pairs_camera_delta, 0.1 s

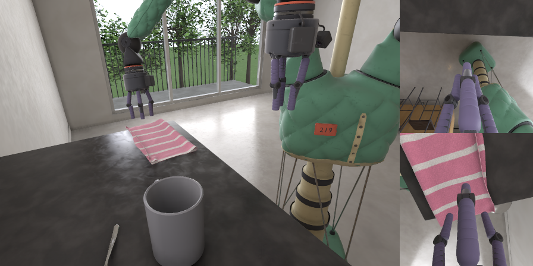R -207 -64 825, 12 97 21, -70 23 -67, 64. L 161 -60 448, 3 91 41, -85 -19 50, 20. Camera 333, -3 -91 -41

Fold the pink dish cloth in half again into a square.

R: position x=-18 y=-14 z=+29 rotation rx=-8.4 ry=-4.6 rz=-4.9 grip=+1 | L: position x=+0 y=+0 z=+0
